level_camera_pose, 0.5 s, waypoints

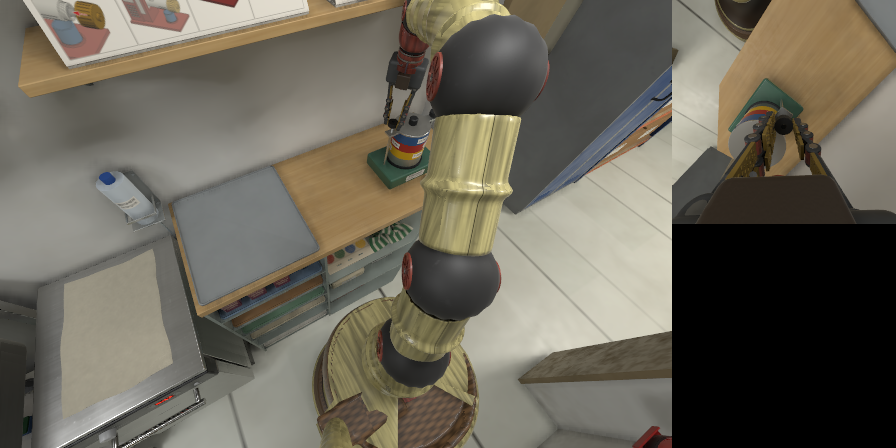R 176 528 701, -3 100 5, -94 -4 34, 28. Base. Camera 775, 0 85 53, 100 0 0
R544632425497600505406496534028 B500500500

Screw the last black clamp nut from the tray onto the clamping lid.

R544634425497600505406496534000
